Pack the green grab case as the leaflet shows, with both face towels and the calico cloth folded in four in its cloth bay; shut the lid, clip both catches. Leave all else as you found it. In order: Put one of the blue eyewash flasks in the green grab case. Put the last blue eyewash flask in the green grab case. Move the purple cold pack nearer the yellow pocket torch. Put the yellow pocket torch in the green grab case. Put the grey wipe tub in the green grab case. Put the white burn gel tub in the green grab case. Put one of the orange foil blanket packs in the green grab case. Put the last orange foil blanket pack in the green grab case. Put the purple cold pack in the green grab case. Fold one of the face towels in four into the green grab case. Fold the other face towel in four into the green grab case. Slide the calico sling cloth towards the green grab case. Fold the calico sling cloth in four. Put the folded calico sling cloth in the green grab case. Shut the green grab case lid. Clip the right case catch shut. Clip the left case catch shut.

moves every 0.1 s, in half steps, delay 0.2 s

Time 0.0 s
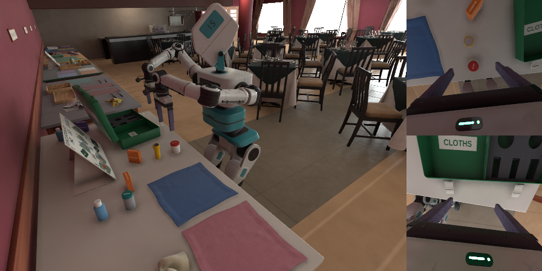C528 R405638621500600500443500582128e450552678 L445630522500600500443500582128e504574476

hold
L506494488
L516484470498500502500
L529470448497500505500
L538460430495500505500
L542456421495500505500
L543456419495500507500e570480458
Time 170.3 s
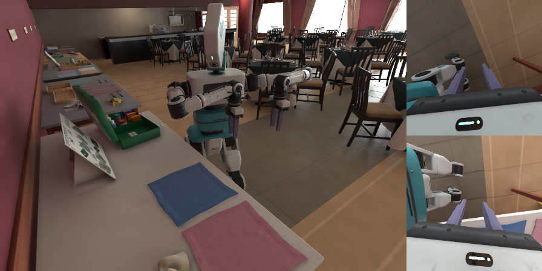C528 R538643514500600500530500405049e469589481 L600643534499600500531500405049e650581586

B495500559
B496500553
B497500546
L500500498 B497500538
B498500529
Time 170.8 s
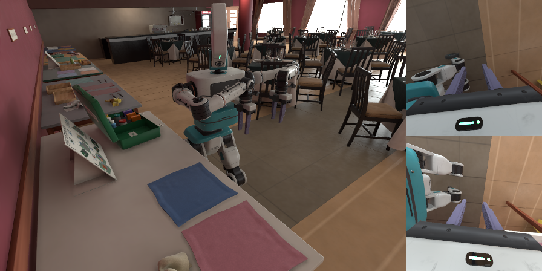C528 R553643524500600500551500414049e495589476 L609643558500600500552500414049e645581621

R498500498 B498500521
L500500498 B499500513
L500500498 B501500505
B509500500
B520500499
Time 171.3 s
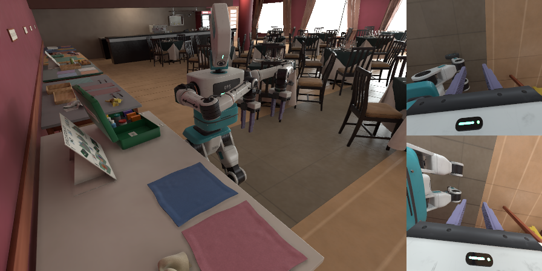C528 R558643528500600500559500419049e506589476 L610643567500600500559500419049e640581635

B533500500
B544500501
B553500501
B558500500
B562500500
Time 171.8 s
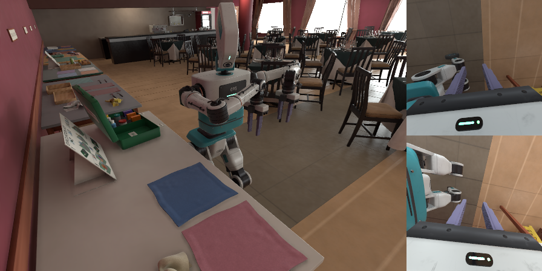C528 R567643515500600500559500419049e513589465 L620643554500600500559500419049e648581625

B563500500
B561500501
B556500501
B550500500
B541500500
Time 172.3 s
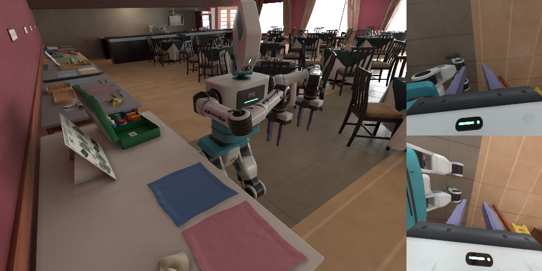C528 R587643488500600500559500419049e533589438 L640643526499600500559500419049e668581598

B530500500
B517500500
hold
B500500496
B499500489
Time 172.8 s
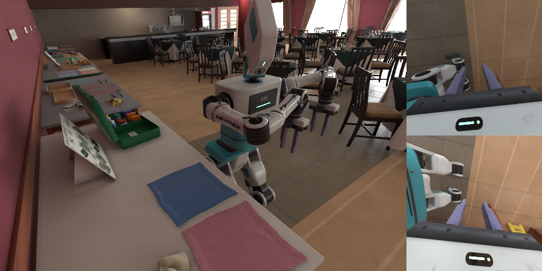C528 R598643474500600500559501419049e545589422 L650643512499600500559501419049e680581581

B500500482
B501500476
L500500498 B501500469
L500500498 B500500463
B500500457
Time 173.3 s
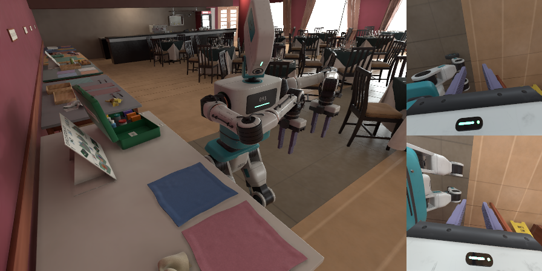C528 R593643472500600500554500416049e539589422 L648643506500600500554500416049e682581575

R498500500 L500500500500502498500 B500500451
B500500445
L498500498500500500500 B500500441
L498498500 B500500436
B500500432
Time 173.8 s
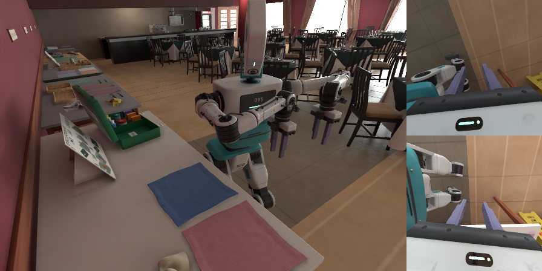C528 R581643465500600500537500407049e520589426 L641643489500600500537500407049e687581551

L500500500 B500500428
B500500425
B500500422
R498500498 B500500420
B500500419
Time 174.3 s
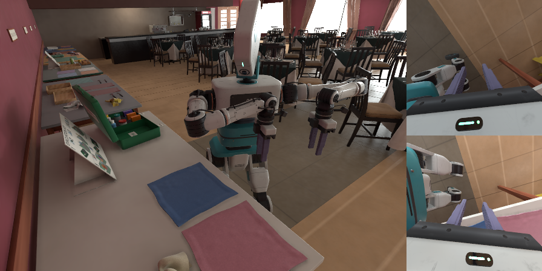C528 R560643459500600500511500401049e492589437 L625643466500600500511500401049e686581514

R500500500 B500500417
B500500416
B500500416
B500500417
B500500418
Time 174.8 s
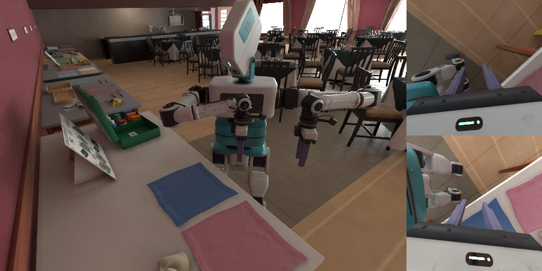C528 R536643459500600500479500402049e464589460 L599643446500600500479500402049e672581473

B500500420
B500500422
B500500425
B500500428
B500500431
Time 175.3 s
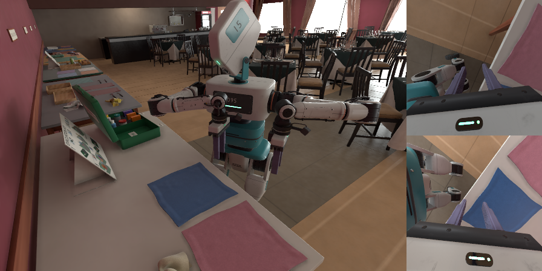C528 R513643467500600500450500413049e445589490 L569643435500600500450500413049e647581438

B500500435
B500500440
B500500445
B500500450
B500500456
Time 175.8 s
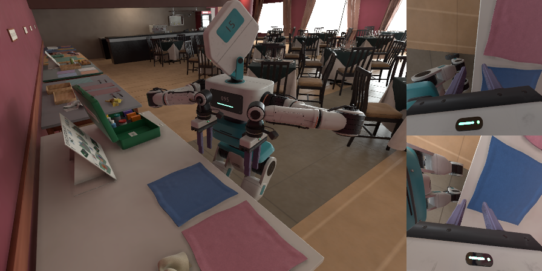C528 R497643478500600500430500428049e437589518 L544643433500600500430500428049e619581416

B500500462
B500500468
L502500500 B500500474
R502500500 B500500481
B500500488
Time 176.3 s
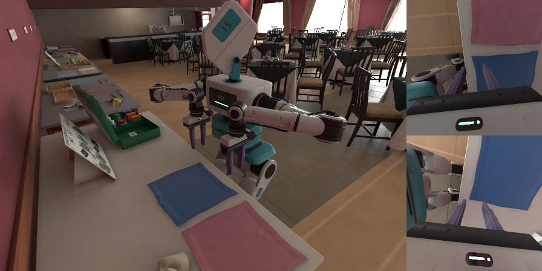C528 R489643487500600500420500440049e435589537 L529643435500600500420500440049e599581407

B500500495
R500500498
hold
R500500500
hold
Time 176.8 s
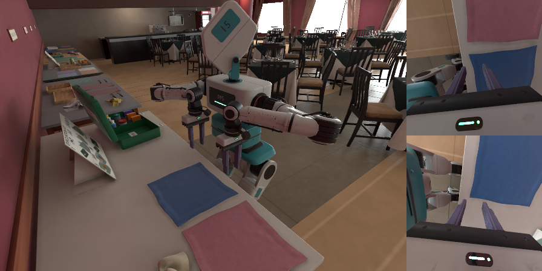C528 R488643488500600500419500442049e436589541 L526643436500600500419500442049e594581405

hold
R500520498 L499520496
R497542495 L497542495
R494562493500502500500 L494562491500502500500
R492572494 L493574489
R494574493 L493576489
R497570495 L496570491
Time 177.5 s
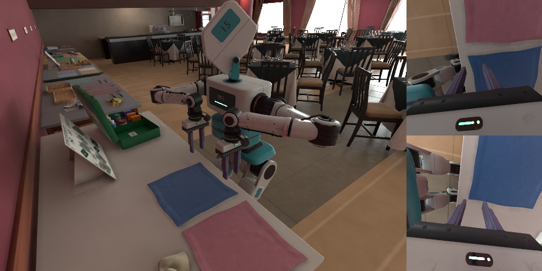C528 R487652488500600500418500442049e436594541 L525651435500600500418500442049e594584405

R499560496 L499560494
R500548498 L500550498500502502500
R500534500 L500536500
R500522500 L500522500e496498501
R498512500e500504502 L500512502e494492501
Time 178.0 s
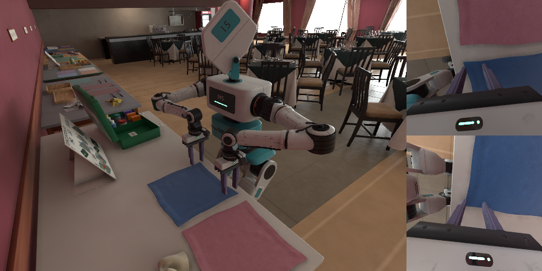C528 R486669486500600500418500443049e436603542 L524669433500600500418500443049e592589404

R498504500500502500500e500494500 Le498500498
R500500500
hold
hold
R500500500
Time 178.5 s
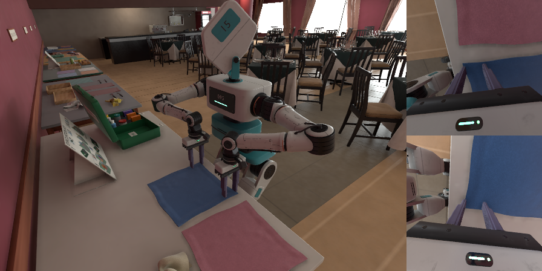C528 R486672486500600500418500443049e436604542 L524673433500600500418500443049e592589404

R500502500 L500502500
R500504500
L500504500
R500502500
R500504500
L500502500
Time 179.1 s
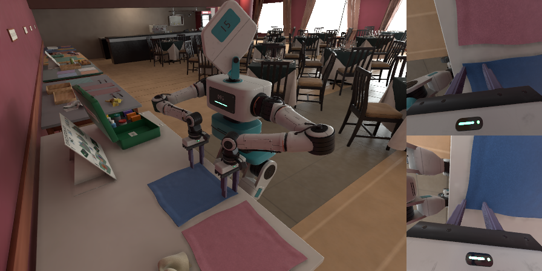C528 R486673486500600500418500443049e436605542 L524673433500600500418500443049e592589404

R500502500500500500495 L500504500500500500494
R500504500
hold
hold
R500504502500500500493 L500502500500500500494
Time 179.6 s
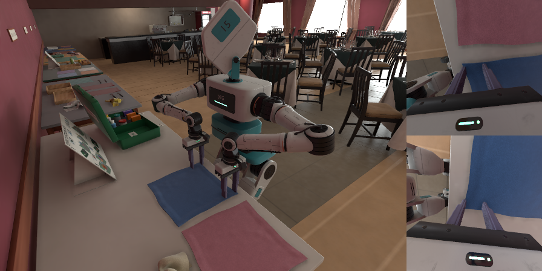C528 R486673486500600500418500443048e436605542 L524673433500600500418500443046e592589404

L500504500
R500504502500500500495 L500504500500500498494
L500502500
R500506500502500500493 L500502500500500500494
hold
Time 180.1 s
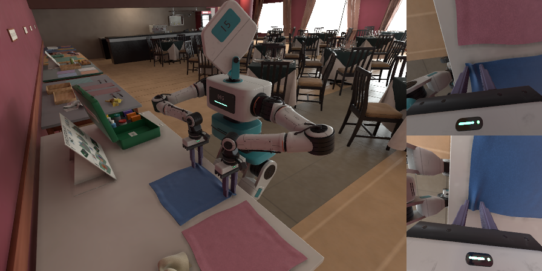C528 R486673486500600499418499443032e436605542 L524673433500600500418500443032e591589403

R500504500502500500494 L502504500500500500494
hold
R500504502500500500494 L502504500500500500493
hold
R500506502500500500493 L500502500502500498493
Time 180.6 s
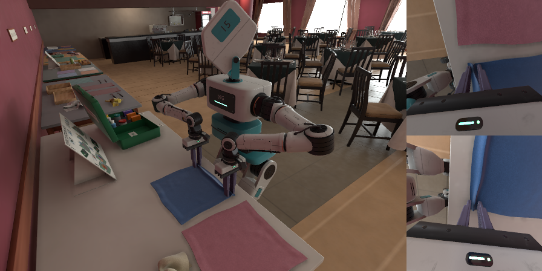C528 R486673486500600500418500443020e436605542 L524673433500600500418500443020e591589404

R500506500500500500493 L500504500502500498493
R500504500 L500504500500500500500
hold
hold
R500506500 L502502500500500500490
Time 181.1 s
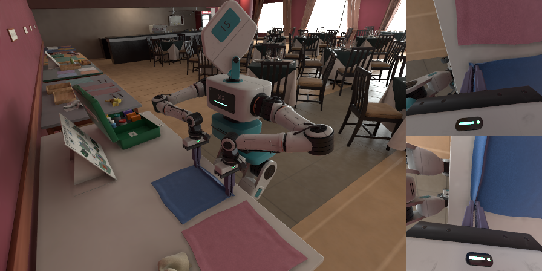C528 R486673486500600499418499443006e436605542 L524673433500600500418500443006e591589403

hold
L500504500
hold
R500504500
hold
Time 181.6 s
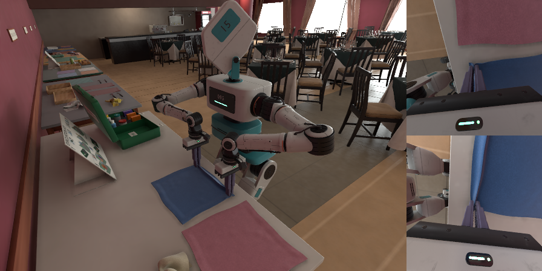C528 R486673486500600499418499443006e436605542 L524673433500600500418499443005e591590404

hold
R500506500
hold
hold
hold
R500504500
hold
hold
R500506500
hold
hold
hold
R500504500
hold
hold
R500506500
hold
hold
hold
hold
R500504500
hold
hold
R500506500
hold
hold
hold
hold
hold
R500504500
hold
hold
R500506500
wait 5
R500504500
hold
hold
R500506500
hold
hold
hold
R490492494 L492490494
R481478488 L482476486
R471462480502500500500 L470462478
R464450475 L464450475
R461446472 L461446472
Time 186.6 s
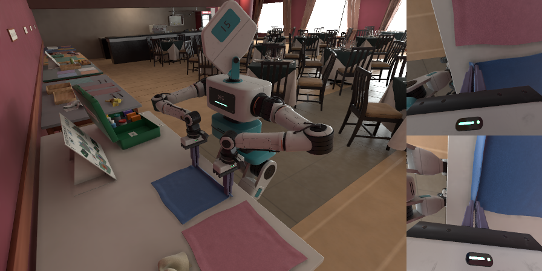C528 R484670485500600500418500443006e436604542 L521670431500600500418500443005e591589403

R459448472500498500500 L459448472500500498500
R458452470502498498500 L458452470502500498500
R454456469 L456456467502500498500
R452464468502500498500 L451464466503500497500
R449472464503500495500 L449472464503500495500e449478501
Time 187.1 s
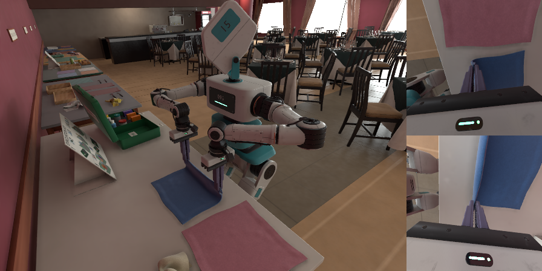C528 R473656477502600501418502443006e435596542 L510656423501600501418501443005e583584403

R447488463505500495500 L447488463503500493500
R446504461505500495500 L446504461504500491500
R447518463505500493500 L448518460505500493500
R449530466505500493500 L451530464505500493500
R456540469505502495500 L454540467505500493500
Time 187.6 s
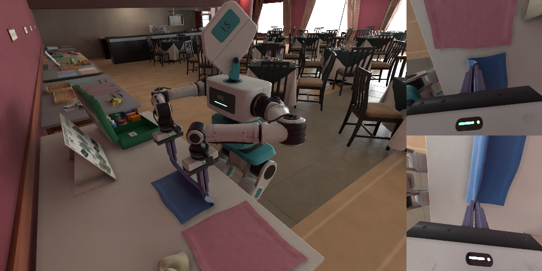C528 R458652467507600505418509443006e438594537 L496652413507600505418509444005e567580403

R458550470505502495500 L458548470503500493500
R463556473503500495500e527516465 L465556473501500496500
R468558478502500498500 L470558476502500498500
R476546483500500500500 L475546481502500498500
R483532487500500500500 L483530487
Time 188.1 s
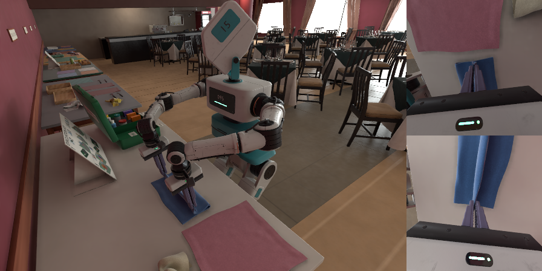C528 R447664459514598510419517444006e445598528 L484664405514599509419517444005e550586406

R490516492 L492514494
R495506497 L500506498
hold
hold
hold
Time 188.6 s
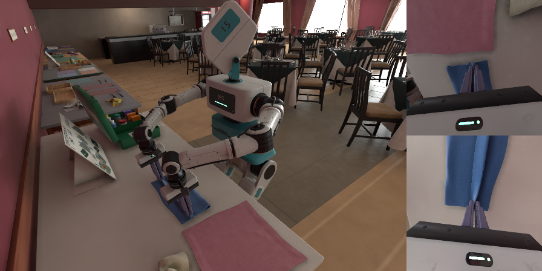C528 R444670457515598510419518444006e449601523 L481670403514598510419517444005e544590408

hold
R495500497500500500513 L495500497500500500514
R490496494500500500540 L490496494500500500540
R488488492500500500540 L488490490500500498540
R490478490500500500540 L488478492500500500540
R495462495497500505540 L493460497497500505533
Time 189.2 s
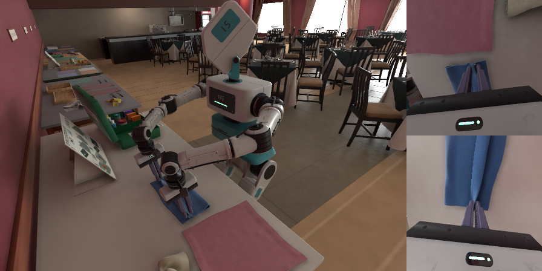C528 R442670456515598510419518444014e450600523 L480669402515598510419518444026e543590408

R504444501494500510525 L502444500494500510500
R510430508491500514500 L510430506491500514500
R515426511489500517500 L515426511489500515500
R515438511489500515500e470464538 L515438511490500512500
R510458508492500508500e483470524 L510458508494500510500e536474494
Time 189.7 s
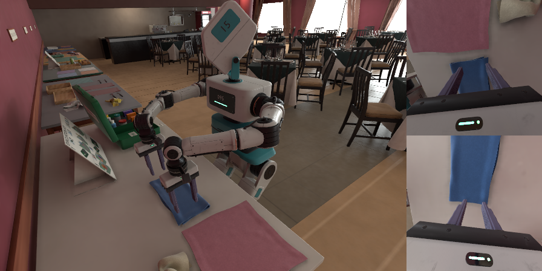C528 R443656456506600505418508443052e446595526 L480655402506600505418508443070e548584407

R505482503 L505480503497500505500
R502494500500500500500
hold
hold
R502504500500508500500 L500500502
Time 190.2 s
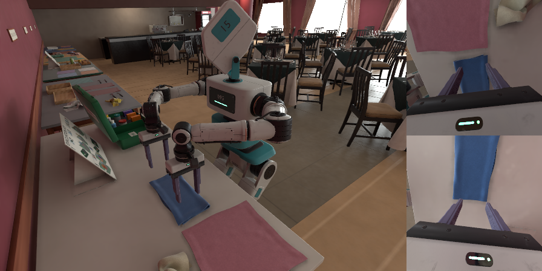C528 R444648457500600500418500443071e441589532 L482648403500600500418500443070e557578405

R502508502500518500500
R504512501500526500500
R504514499500534500497
R506514499500536500500
R506514499500536500500
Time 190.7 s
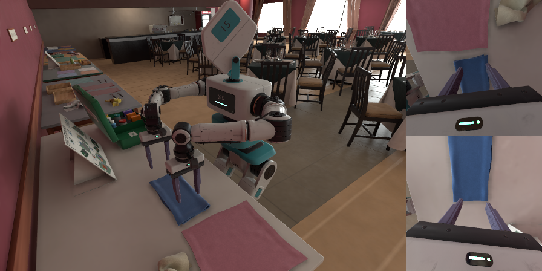C528 R445650457500600500410500457071e441590532 L482648403500600500418500443070e557578405

R506514499500536500500
R506514499500536498500
R506514501500536500500
R504514501500536500500
R504514499500536500500e500500498
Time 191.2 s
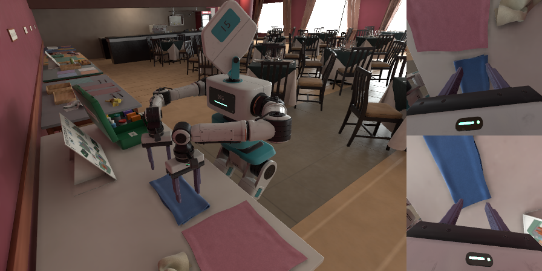C528 R447653457500600500400500490068e441592532 L482648403500600500418500443070e557578405

R504514499500536500497
R506514499500536500500
R506514501500536500496
R506514499500536500500
R504514499500536500500
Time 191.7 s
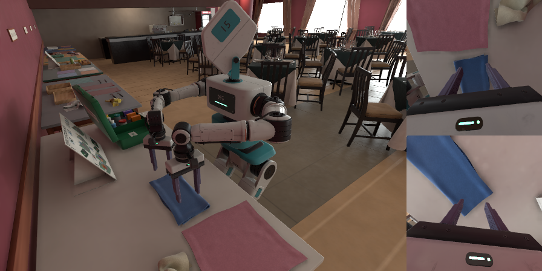C528 R448657457500600500403500525063e441594532 L482648403501600500418500443070e557578405

R506514501500534500500
R506514501500534500500
R504514499500536500500
R504514499500536498497
R506514499500536498500
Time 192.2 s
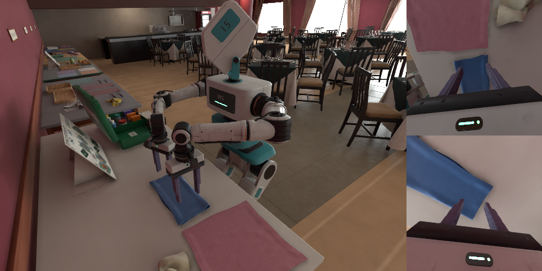C528 R450661457500600500417500556064e442596532 L482648403500600500418500443070e557578405

R506516499500536500500e502504498
R506526499500532502500e502506500
R502534502500526500500
R500532502500516500500
R500526500
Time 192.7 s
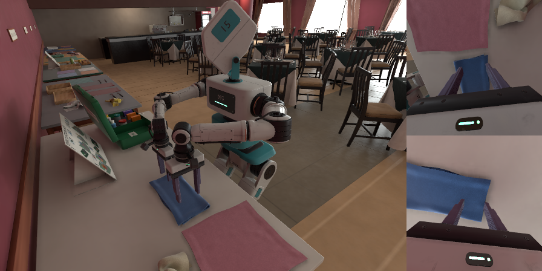C528 R451667457500600500440500580061e442599531 L482648403500600500418500443070e557578405

hold
R500504500
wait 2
R500502500
R500504500
R500504500
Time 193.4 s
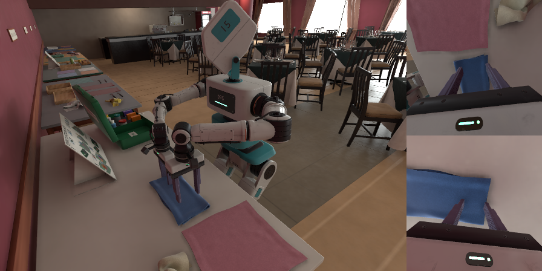C528 R451671457500600500443500582061e442602531 L482648403500600500418500443070e557578405

R500504500
R500504500
R500504500
R500504500500500500492
R500506500
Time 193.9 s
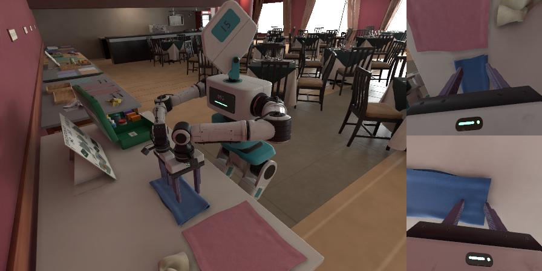C528 R451672457500600500443500582061e443602531 L482648403500600500418500443070e557578405

R500506500500500500492
hold
hold
R500506500
R500508500500500500492
hold
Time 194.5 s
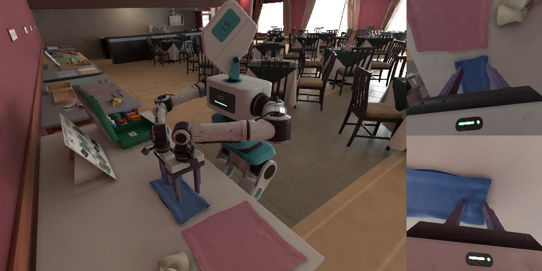C528 R451673457500600500443500582053e443602531 L482648403500600500418500443070e557578405

hold
hold
R500506502500500500493
hold
hold
hold
